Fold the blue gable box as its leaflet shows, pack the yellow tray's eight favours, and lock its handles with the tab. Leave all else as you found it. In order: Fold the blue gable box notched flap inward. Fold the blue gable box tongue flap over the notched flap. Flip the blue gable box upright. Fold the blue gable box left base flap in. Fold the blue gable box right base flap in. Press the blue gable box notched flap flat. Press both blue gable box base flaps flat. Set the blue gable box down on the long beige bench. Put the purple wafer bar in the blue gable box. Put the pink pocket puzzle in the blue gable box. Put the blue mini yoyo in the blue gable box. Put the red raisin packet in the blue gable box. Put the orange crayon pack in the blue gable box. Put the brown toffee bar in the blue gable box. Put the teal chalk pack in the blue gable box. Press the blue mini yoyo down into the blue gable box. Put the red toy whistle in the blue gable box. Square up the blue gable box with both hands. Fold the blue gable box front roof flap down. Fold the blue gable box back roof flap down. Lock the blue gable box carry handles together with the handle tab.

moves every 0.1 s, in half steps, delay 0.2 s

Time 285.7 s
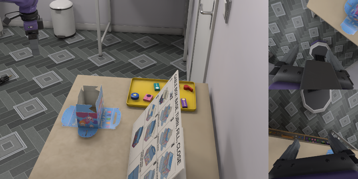C537 R379658435500600500473500596094e348600357 L400660538501600501527501404094e319595516

hold
B501500504
B502500514
B504500528
L499500503 B506500543
R500500504 L498500504 B508500555
L498500504 B510501565
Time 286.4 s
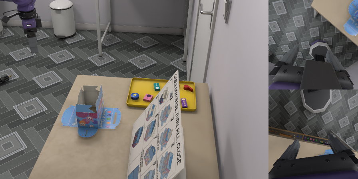C537 R381658442500600500467500594094e355600362 L394660546501600501533501406094e315595519

L498500504 B511501572
B511501576
R498500501 B511501577
B512501576
B511501572
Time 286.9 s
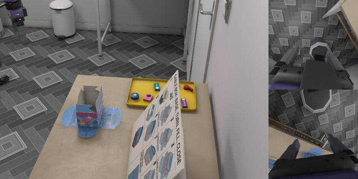C537 R383658467499600500444500583094e378600384 L369660572500600501556501417094e299595525

B510501565
B508501555
B507500543
L501500497 B504500530
L502500496 B502500516
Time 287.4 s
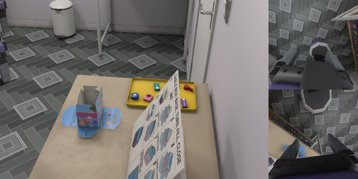C537 R379658490500600500426500567094e393599406 L341660588500600501574501433094e285595526

R502500496 L505500497 B504500505
B514500500
B527500499
B541500499
B551500499
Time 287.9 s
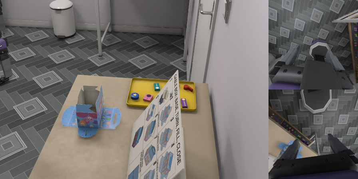C537 R381658494500600500425500566094e398600413 L342659592500600502575501434094e287595530

B559500499
B564500499
B566500500
B564500500
B559500500
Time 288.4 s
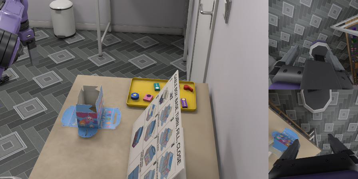C537 R404658521500600500425500566094e418600436 L365660618500600501575501434094e307595553

B551500500
B540500500
B527500500
B513500500
B504500496
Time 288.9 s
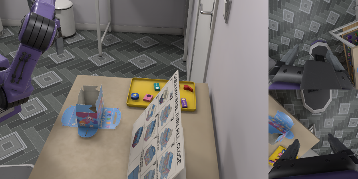C537 R419658537499600500425500566094e434600454 L380661635500600501575501434094e323595571

B501500489
B502500478
B503500467
B504500457
L503500498 B505500448
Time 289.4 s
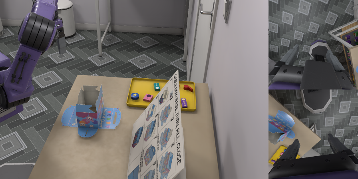C537 R421658533500600500429500570094e433600450 L388660632500600501571501430094e329595573

R500498496 B507500440
B508500433
B508500427
B508499422
L501498497 B509499418
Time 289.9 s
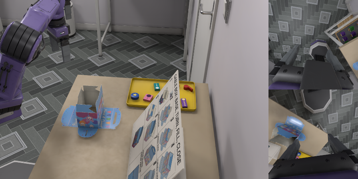C537 R431658516499600500446500584094e424600433 L420660621500600501554501416094e349595576

B509499416
B509499415
B509499416
B509499418
B509499421
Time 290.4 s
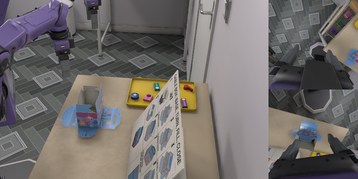C537 R437658489500600500476500597094e406600414 L462660591501600501524501403094e377595573

B509499425
B508499431
B507500438
B506500446
L498500504 B505500455
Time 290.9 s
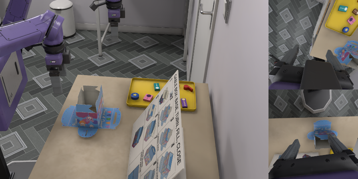C537 R437658467500600500501500600094e386600402 L485660560501600501499501400094e400595563

B504500464
R501500502 B503500474
B502500484
R500500504 L498498504
R499500503
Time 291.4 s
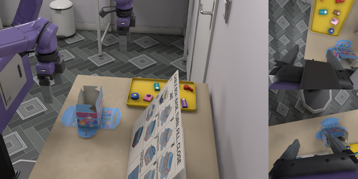C537 R435658459500600500511500599094e376600399 L492660546501600501489501401094e409595557

hold
hold
hold
hold
hold
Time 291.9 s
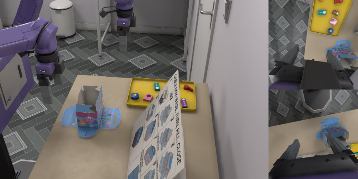C537 R435658459500600500511500599094e376600399 L492660547501600501488501401094e409595557

hold
Re503492498 L500502500e502490499
R500502500e505486497 Le502484499
Re507478496 Le504476500
Re508474495 Le504472500
Re508470495 Le504468500
Re511466495 Le506464498
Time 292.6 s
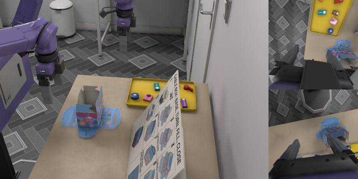C537 R435658459500600500512500599094e377597398 L492660547501600501488501401094e409592557

Re513464494 Le508460497
Re516460495 Le509458499
Re516456495 Le511454498
Re517454497 Le513452499
Re519452497 Le513452499
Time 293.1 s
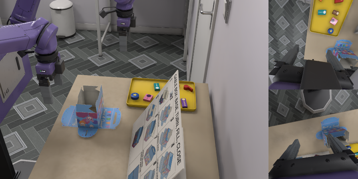C537 R435658459500600500512500599094e380589397 L492660547501600501489501401094e411584557

Re519452497 Le515452498
R500500500e521452499 Le515452498
Re522450501 Le517454497
Re523450502 Le517454497
Re523450502 Le518454495
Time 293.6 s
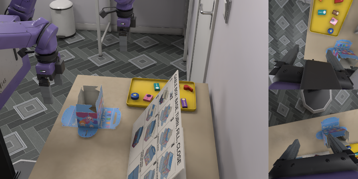C537 R435658459499600500511500599094e384579397 L492660547501600501488501401094e414575556

Re524450504 Le519456497
Re524452504 Le519456497
Re525452506 Le519458497
Re526452507 Le521458496
Re528452506 Le521460496
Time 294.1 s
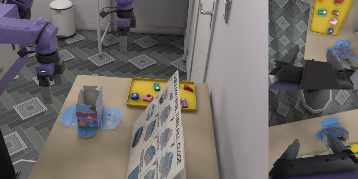C537 R435659459499600500512500599094e389569398 L492660547501600501488501401094e418566556

R500498500e526458507 L500498500e519464497
Re522464505 Le517470497
Re518470505 Le513476499
Re513476506 Le511480498
L498498501
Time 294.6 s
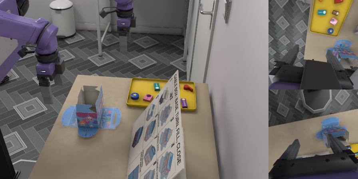C537 R435659459499600500512500599094e394561399 L492660547501600501488501401094e422559555

R498496501e507486503 Le504488500
hold
R500498500
hold
hold
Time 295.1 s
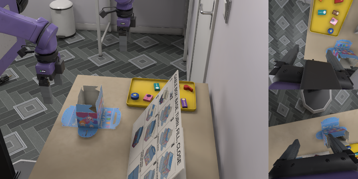C537 R435658459500600500511500599094e396558400 L492660547501600501488501401094e423557555

R500498500
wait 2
R520490483497498488500
R540482466495496473500
R557474452493494462500
R561470447491492459500e458502467
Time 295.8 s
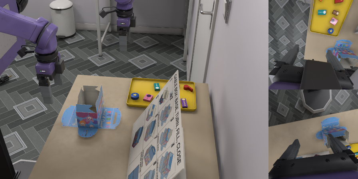C537 R437657457505600499511500599094e394558400 L492660547501600501488501401094e423557555

R561468447491492459500e467520448
R563468446491492459500e473540432
R563468446492494458500e476552425
R565468445492494458500e480564423
R563468446491494456500e480568427
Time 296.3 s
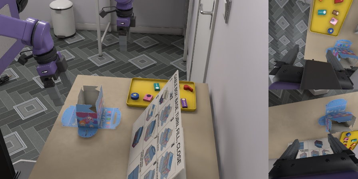C537 R449651446533594495506504600094e387562389 L492660547501600501488501401094e423557555

R563468446489494457500e480574430
R563468446489494457500e478576436
R563466446489494457500
R562466444491494456500
R562466444491494456500
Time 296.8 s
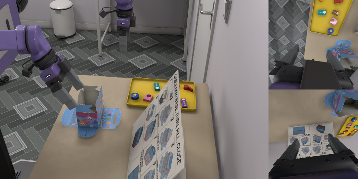C537 R461646437557582492503508600094e382576376 L492660547501600501488501401094e423557555

R561464447491494456500
R558466449491494459500
R541474464492496469500
hold
R507494493
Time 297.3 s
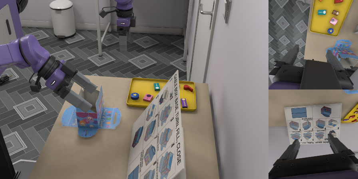C537 R474639425579560491501514599094e377587369 L492660547501600501488501401094e423557555

hold
hold
hold
R495510508510508508500 L493504493496490505500
R491520515520516516500 L486508485494480509500
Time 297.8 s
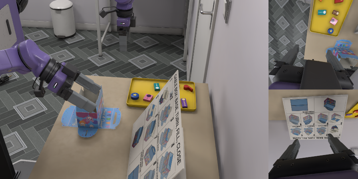C537 R475638424581557490502514599094e376589368 L492660547501600501488501401094e423557555

R488528522528524522500 L478512481490472514500
R487532525532526525500 L477514479490470514500
R487532525532526525500 L476512477488470515500
R484534524532526525500e530480517 L475512475488470515500
R483534522532528525500 L475512475488470515500
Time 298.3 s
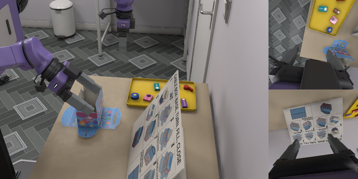C537 R473642428573568490513500599094e381583372 L489662544495600495503496400094e425558555

R484532524532528525500 L475512475488470515500
R483532525532526525500 L478512476488470515500
R484530527532526525500 L478512476490470514500
R484532527532526525500 L478512476490468514500
R484530527532526525500 L477512474490468514500
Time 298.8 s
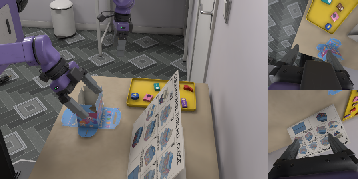C537 R470649432558581495533482593094e387580375 L484665539487598485525489404094e426559557

R484530527532526525500 L477512474488468515500
R484528527532526525500 L477512474488470515500
R484528527532528525500e515510502 L478512476488470515500
R484528527532528525500 L478512476488470515500
R484528527532528525500 L478512476488470515500
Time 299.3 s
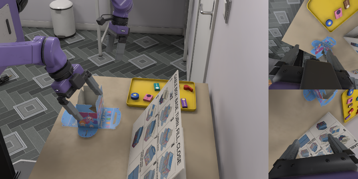C537 R466656438542591506556470577094e390579377 L479668533481594473549485414094e427560558

R484526527532526525500 L478512476488470515500
R485526528532526525500 L478512476488468515500
R485526528532526525500 L478512476490468514500
R485526528532526525500 L480512475489468512500
R485526528532526525500 L481510477489470512500
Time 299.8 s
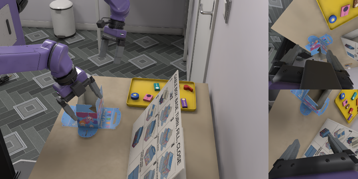C537 R463661444528594520575466557094e393582376 L474670528479590461568485428094e428561561

R485526528532526525500 L481510477488470515500
R488526529532528525500e510532489 L480510475488470515500
R488526529532528525500 L480512475488470515500
R488526529532528525500 L480512475488470515500
R487524527532526525500 L480512475488470515500
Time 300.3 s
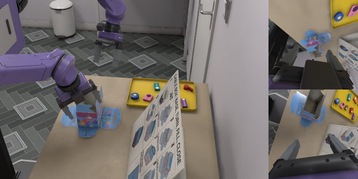C537 R461666450517592536589470534094e396587375 L470672523480584450583487446094e429562565

R487522527532526525500 L481510477488468515500
R486522530532526525500 L481510477490468514500
R488522529532528525500 L481510477490470514500
R488522529532528525500 L481510477490470514500
R489522528534528524500 L481512477488470515500
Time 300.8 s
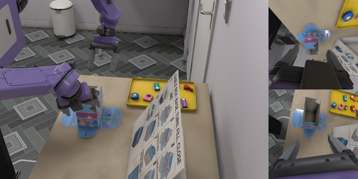C537 R458671456510584554598482511094e397593373 L466675518484578440594493466094e429563570

R489522528534526524500 L482510478488468515500
R488522526531526523500 L483510480490470514500
R493514519522518517500 L487508487492478510500
L493504493
R499502503
